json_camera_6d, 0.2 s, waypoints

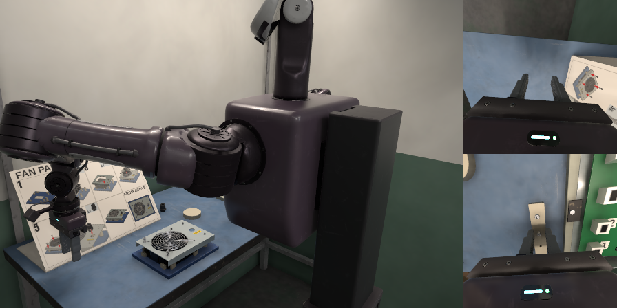R 36 203 1346, -2 96 29, 64 -21 74, 22. L -430 264 947, -3 96 29, -77 -21 61, 45. Base. Camera 622, 3 -96 -29
{"right": {"position": [0.036, 0.203, 1.346], "rotation": [-0.769, -0.199, 0.607, 0.639, -0.207, 0.741], "gripper": 0.022}, "left": {"position": [-0.430, 0.264, 0.947], "rotation": [-0.641, 0.204, -0.739, -0.767, -0.207, 0.608], "gripper": 0.045}, "base": [0.000, 0.000, 0.000]}

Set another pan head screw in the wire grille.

{"right": {"position": [0.036, 0.204, 1.346], "rotation": [-0.769, -0.206, 0.605, 0.639, -0.208, 0.741], "gripper": 0.000}, "left": {"position": [-0.430, 0.264, 0.947], "rotation": [-0.642, 0.204, -0.739, -0.767, -0.207, 0.608], "gripper": 0.045}, "base": [0.000, 0.000, 0.000]}
